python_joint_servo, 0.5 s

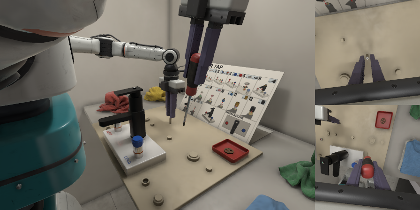R joints 115 42 -90 109 -62 88 -111, 395 -112 303, 0 21 -98, 0 -98 -21, 29. L joints 83 30 -92 79 85 -83 49, 534 168 61, 0 0 -100, 0 -100 0, 18. Torso joints 350. Base. Camera 117 -397 382, 49 79 -36, 85 -53 -2
right.servo_j([2.006, 0.732, -1.571, 1.895, -1.088, 1.541, -1.941])
right.gripper.move(0.029)
left.servo_j([1.443, 0.531, -1.609, 1.384, 1.483, -1.449, 0.857])
left.gripper.move(0.018)
torso.move(0.350)
base.move(0.000, 0.000, 0.000)

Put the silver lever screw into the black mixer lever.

right.gripper.move(0.000)
left.servo_j([1.425, 0.533, -1.614, 1.384, 1.471, -1.432, 0.858])
